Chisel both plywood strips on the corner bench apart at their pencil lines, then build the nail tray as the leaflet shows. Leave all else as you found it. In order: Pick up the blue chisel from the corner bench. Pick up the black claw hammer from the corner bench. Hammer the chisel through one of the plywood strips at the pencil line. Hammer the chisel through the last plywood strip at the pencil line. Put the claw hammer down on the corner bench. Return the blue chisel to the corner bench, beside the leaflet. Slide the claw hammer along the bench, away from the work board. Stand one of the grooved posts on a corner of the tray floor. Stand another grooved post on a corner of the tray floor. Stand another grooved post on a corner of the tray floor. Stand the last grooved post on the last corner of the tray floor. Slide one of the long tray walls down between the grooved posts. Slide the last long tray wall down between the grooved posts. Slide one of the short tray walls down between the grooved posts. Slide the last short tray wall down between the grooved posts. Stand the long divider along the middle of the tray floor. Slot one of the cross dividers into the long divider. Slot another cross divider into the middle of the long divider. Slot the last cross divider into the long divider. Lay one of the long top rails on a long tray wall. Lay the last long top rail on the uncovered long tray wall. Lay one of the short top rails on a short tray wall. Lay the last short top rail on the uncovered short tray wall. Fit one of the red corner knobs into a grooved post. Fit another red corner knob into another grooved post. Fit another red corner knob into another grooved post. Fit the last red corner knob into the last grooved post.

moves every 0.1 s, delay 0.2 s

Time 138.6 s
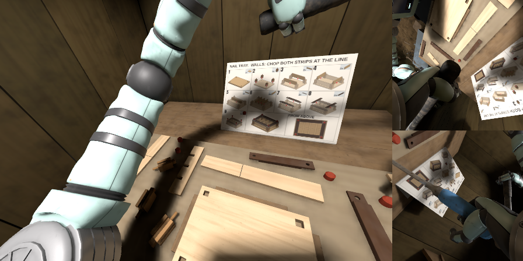C536 R603539291570519569433485573000t508522601i516529563m505529558e618543178 L546508329561546565488425565000t515449587i517469562m504469563e471521320 E537525

R496476497501500499500e498495503 L496476495e487475494
R496472496e496489502 L495470495e489472492
R497475497e496489503 L496473497e494477494
R499479501e496489504 L499478500e496481495
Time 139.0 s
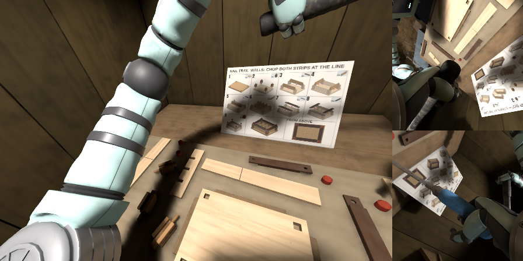C535 R605539293570518569433485573000t508522601i516529563m505529558e619547181 L548508331561545565488424564000t515449587i517469562m504469564e470517319 E537525

R502487503499500501500e497493504 L501487503e496488498
R501497503e498501504 L501496504e498498501
Re500505504 L500499502e499504503
hold
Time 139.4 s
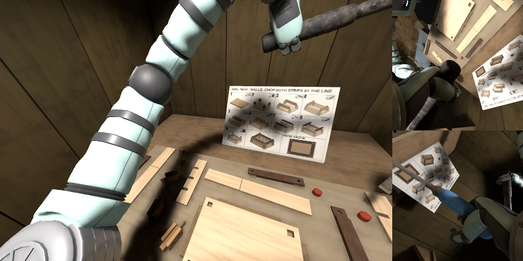C532 R610543298571519568433485573000t508522601i516529563m505529558e621555187 L553512337561546565488425565000t515449587i517469562m504469563e473521323 E537525

hold
hold
hold
B500500503
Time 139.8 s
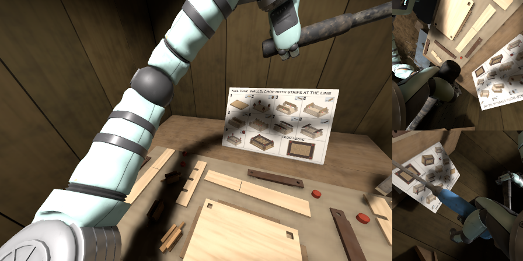C533 R610544299571519568433485573000t508522601i516529563m505529558e621555186 L553512337561546565488425565000t515449587i517469562m504469563e472521323 E537525

B500500510
B500500519
B500500527
L496498499500500500500 B500500490
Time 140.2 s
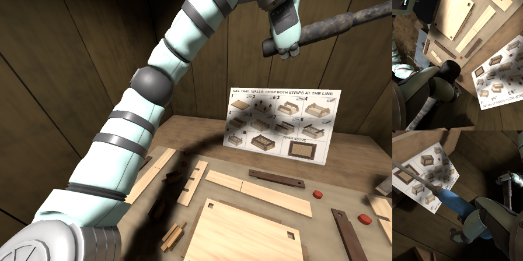C532 R610544299571519568433485573000t508522601i516529563m505529558e621555187 L553512337561545565488424564000t515449587i517469562m504469563e472521323 E537525

B500500471
B500500483
hold
hold
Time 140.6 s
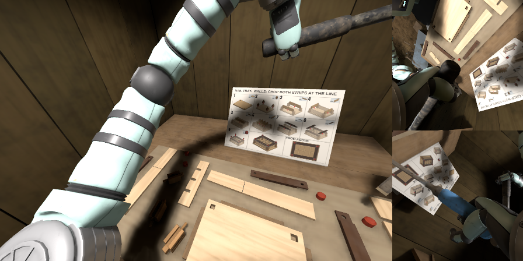C533 R610543298571519568433485573000t508522601i516529563m505529558e622555186 L553513337560546565491423563000t515449587i517469562m504469564e474520322 E537525

L495497502
hold
hold
hold
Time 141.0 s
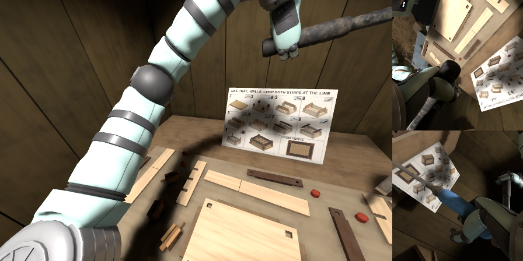C533 R610544299571519568433485573000t508522601i516529563m505529558e621555187 L553512337560546565491423563000t515449587i517469562m504469564e473520322 E537525

hold
hold
hold
L497498499500500500500
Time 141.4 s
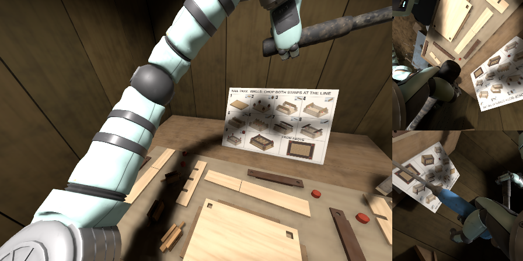C532 R610544299571519568433485573000t508522601i516529563m505529558e621555187 L553512337560546566491423563000t515449587i517469562m504469564e473520322 E537525

hold
hold
L498496498
hold
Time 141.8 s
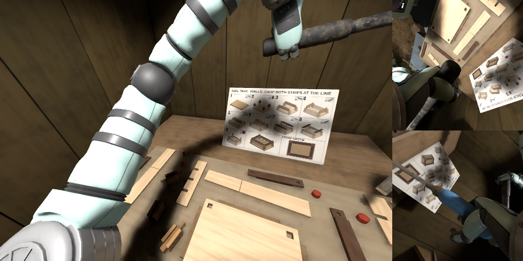C533 R610544299571519568433485573000t508522601i516529563m505529558e621555187 L553513337558547566493421561000t515449587i517469562m504469564e474519322 E537525

hold
hold
hold
hold
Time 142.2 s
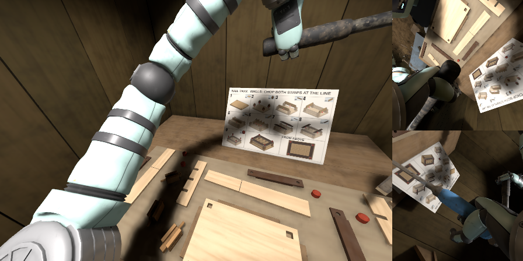C533 R610544299571519568433485573000t508522601i516529563m505529558e621555187 L553513337558547566493421561000t515449587i517469562m504469564e474519322 E537525

hold
B500500501
B500500503
B500500503
B500500504
B500500505
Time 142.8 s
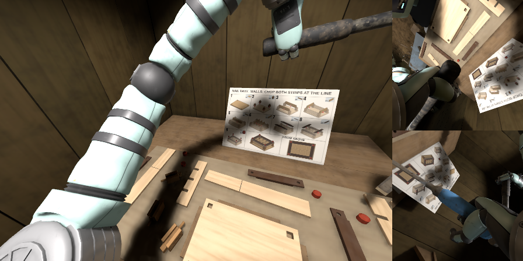C532 R610544299571519568433485573000t508522601i516529563m505529558e621555187 L553513337558547566493421561000t515449587i517469562m504469564e474519322 E537525

B500500505
B500500506
B500500507
B500500508
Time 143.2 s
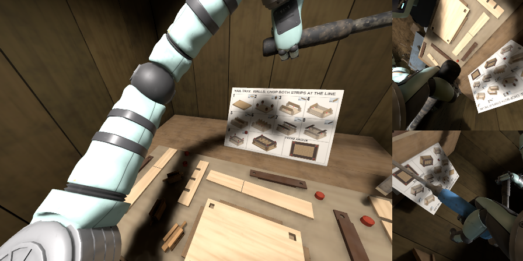C532 R610544299571519568433485573000t508522601i516529563m505529558e621555187 L553513337558547566493421561000t515449587i517469562m504469564e474519322 E537525

B500500509
B500500509
B500500510
B500500511
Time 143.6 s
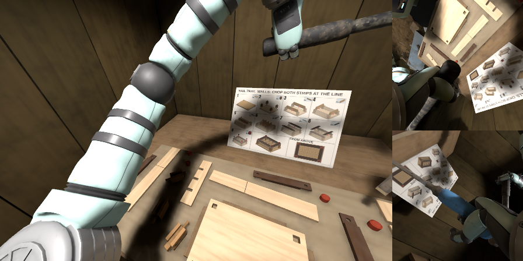C532 R610544299571519568433485573000t508522601i516529563m505529558e621555187 L553513337558547566493421561000t515449587i517469562m504469564e474519322 E537525

B500500512
B500500512
B500500513
B500500514
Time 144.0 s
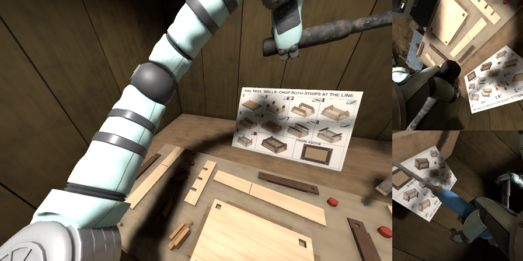C532 R610544299571519568433485573000t508522601i516529563m505529558e621555187 L553513337558547566493421561000t515449587i517469562m504469564e474519322 E537525

B500500515
B500500515
B500500516
B500500516
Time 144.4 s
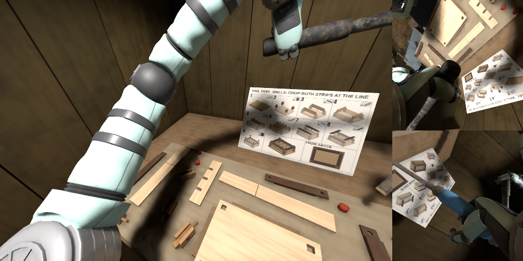C532 R610544299571519568433485573000t508522601i516529563m505529558e621555187 L553513337558547566493421561000t515449587i517469562m504469564e473519322 E537525

B500500517
B500500518
B500500518
B500500519
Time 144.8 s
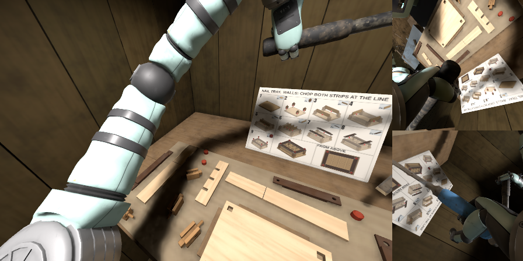C532 R610544299571519568433485573000t508522601i516529563m505529558e621555187 L553513337558547566493421561000t515449587i517469562m504469564e474519322 E537525

B500500519
B500500520
B500500520
B500500521
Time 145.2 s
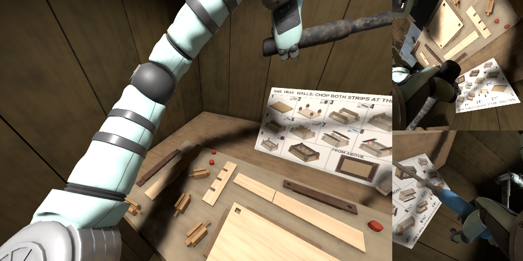C532 R610544299571519568433485573000t508522601i516529563m505529558e621555188 L553513337558547566493421561000t515449587i517469562m504469564e473519321 E537525

B500500521
B500500522
B500500522
B500500522
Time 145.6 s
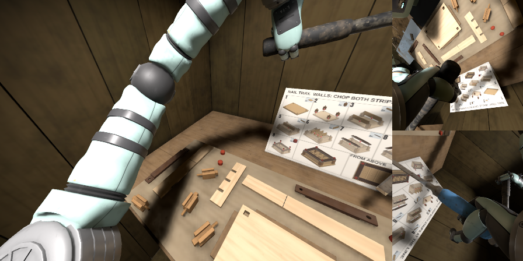C532 R610544299571519568433485573000t508522601i516529563m505529558e621555188 L553513337558547566493421561000t515449587i517469562m504469564e473519321 E537525

B500500523
B500500524
B500500524
B500500523
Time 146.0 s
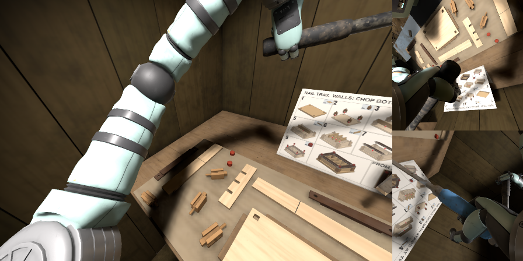C532 R610544299571519568433485573000t508522601i516529563m505529558e621555188 L553513337558547566493421561000t515449587i517469562m504469564e473519321 E537525

B500500524
B500500524
B500500524
B500500525
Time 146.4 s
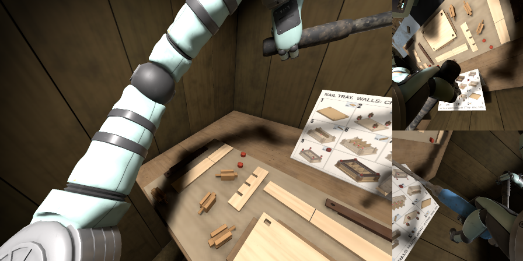C532 R610544299571519568433485573000t508522601i516529563m505529558e621555188 L553513337558547566493421561000t515449587i517469562m504469564e473519321 E537525

B500500525
B500500525
B500500525
B500499525
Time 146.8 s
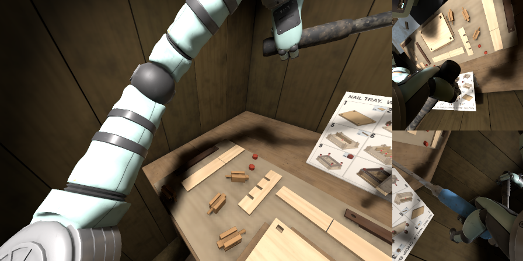C532 R610544299571519568433485573000t508522601i516529563m505529558e621555188 L553513337558547566493421561000t515449587i517469562m504469564e473519321 E537525

B500499525
B500500525
B500500525
B500500525
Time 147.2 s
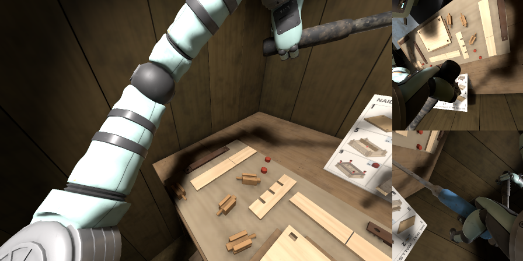C532 R610544299571519568433485573000t508522601i516529563m505529558e621555188 L553513337558547566493421561000t515449587i517469562m504469564e473519322 E537525

B500500525
B500500525
B500500525
B500500524
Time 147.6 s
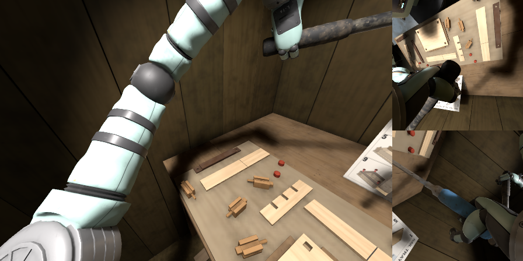C533 R610544299571519568433485573000t508522601i516529563m505529558e621555188 L553513337558547566493421561000t515449587i517469562m504469564e473519321 E537525

B500500524
B500500524
B500500524
B500500524
